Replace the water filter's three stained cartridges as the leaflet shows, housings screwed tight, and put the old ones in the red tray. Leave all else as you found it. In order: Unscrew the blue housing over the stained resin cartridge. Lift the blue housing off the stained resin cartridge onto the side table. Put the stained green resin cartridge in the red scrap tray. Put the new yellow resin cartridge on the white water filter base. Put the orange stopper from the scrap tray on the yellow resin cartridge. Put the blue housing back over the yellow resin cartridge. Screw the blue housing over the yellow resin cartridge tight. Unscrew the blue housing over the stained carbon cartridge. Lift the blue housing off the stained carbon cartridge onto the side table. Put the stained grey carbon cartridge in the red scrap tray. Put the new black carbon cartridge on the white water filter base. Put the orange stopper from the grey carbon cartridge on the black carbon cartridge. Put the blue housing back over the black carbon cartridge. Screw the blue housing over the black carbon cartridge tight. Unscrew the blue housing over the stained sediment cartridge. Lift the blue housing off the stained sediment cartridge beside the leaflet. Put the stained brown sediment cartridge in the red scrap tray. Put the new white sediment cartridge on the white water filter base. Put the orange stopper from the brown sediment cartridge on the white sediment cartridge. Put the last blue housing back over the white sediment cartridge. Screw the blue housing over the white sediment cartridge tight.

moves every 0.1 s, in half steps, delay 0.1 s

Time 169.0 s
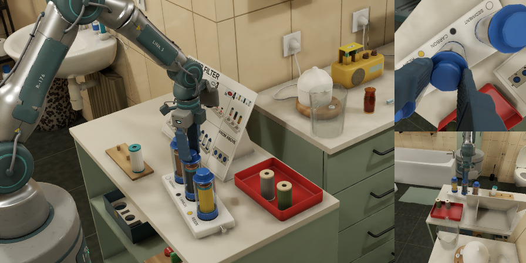C530 R471722601499600501567500574037e417589562

R503496481499624499500
R500496479498624499500
R496498480498624499500
R491498481498622500500
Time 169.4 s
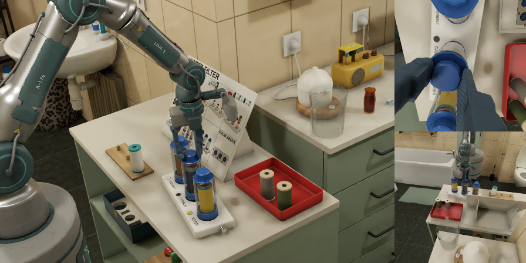C530 R473722597500600501600500496037e417588561

R490498485498602500500
R489498489498578501500
R491496493498544501500
hold
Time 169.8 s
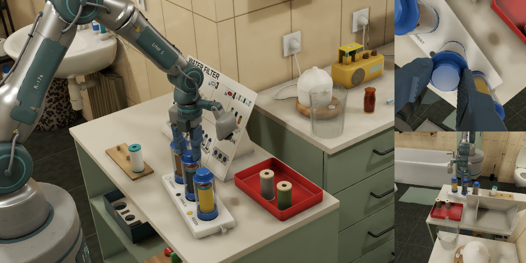C530 R472722595501600500577500436037e416587560

hold
hold
R496498501500500500515
R496498501500500500511
hold
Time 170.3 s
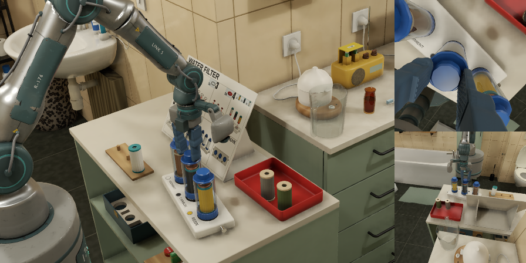C530 R471722595500600500575500433037e417587560

hold
hold
hold
R500496503501480501500
